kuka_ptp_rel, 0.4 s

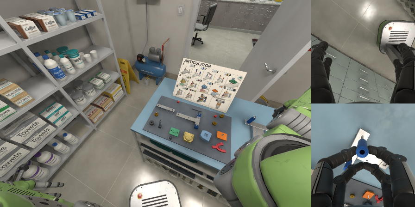R joints 67 57 26 19 136 124 -105, 324 -775 136, 0 -3 -100, -100 9 0, 13, tips 18 -16 145, 18 14 145, -18 5 145, -18 -4 145. L joints 65 -50 89 79 105 165 129, 202 461 87, 0 0 -100, 0 -100 0, 126, tips 18 74 147, 18 -74 147, -18 -74 147, -18 74 147. Torso joints 755. Base. Head -10 50. Camera 107 -16 697, 63 -11 -77, -17 -98 0

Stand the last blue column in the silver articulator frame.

R: PTP_REL {A1 -0.02, A2 0.12, A3 -1.14, A4 0.37, A5 0.61, A6 -1.03, A7 0.65}
R: GRIP(0.0)
